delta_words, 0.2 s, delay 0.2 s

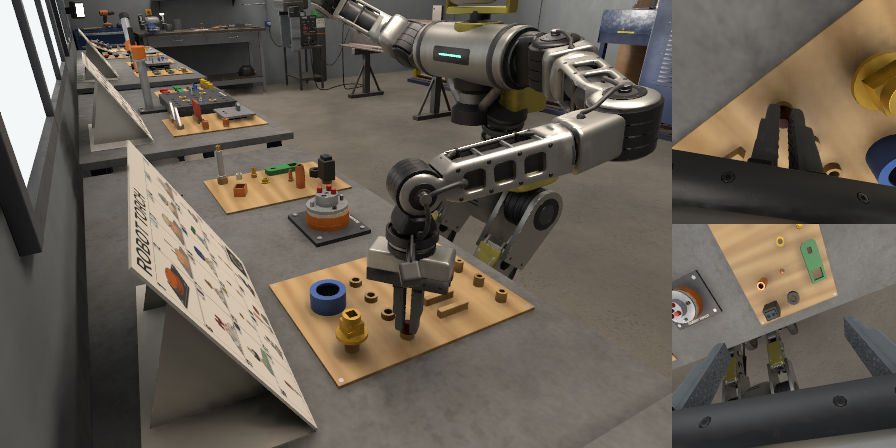R -114 96 1207, 0 100 0, -30 0 96, 110. L 93 422 536, 0 100 -1, -92 0 39, 10. Base. Camera 1236, -1 44 90, 100 2 0

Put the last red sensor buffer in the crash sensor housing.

R right 0 L left 2 up 20 away 3 close 10 B500500500
